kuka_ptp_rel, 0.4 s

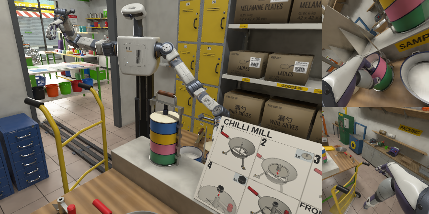R joints 71 107 -31 119 115 -70 31, 384 -384 587, 20 36 -91, 98 -4 20, 96, tips 15 -12 123, 21 106 124, 4 106 125, -13 107 122, -28 104 102. L joints 29 40 3 45 69 -41 -50, 639 591 86, 27 1 -96, -96 2 -27, 1, tips 16 -36 125, 18 -54 126, 4 -51 124, -13 -51 123, -28 -59 109. Torso joints 835. Base. Camera 1531 521 638, -92 -21 -34, -23 97 2

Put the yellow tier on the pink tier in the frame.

R: PTP_REL {A1 0.03, A2 0.05, A3 -0.02, A4 0.01, A5 0.04, A6 0.01, A7 -0.02}
L: PTP_REL {A1 -0.06, A2 0.02, A3 0.02, A4 0.09, A5 0.00, A6 -0.01, A7 0.05}
L: GRIP(32.6)
L: SET_thumb({thumb_x -0.7, thumb_y 12.4, thumb_z -0.3})
L: SET_index({index_x 1.6, index_y -15.4, index_z -1.1})
L: SET_middle({middle_x 0.0, middle_y -16.1, middle_z 0.9})
L: SET_ring({ring_x 0.5, ring_y -19.2, ring_z -0.6})
L: SET_little({little_x 0.1, little_y -11.9, little_z 0.0})
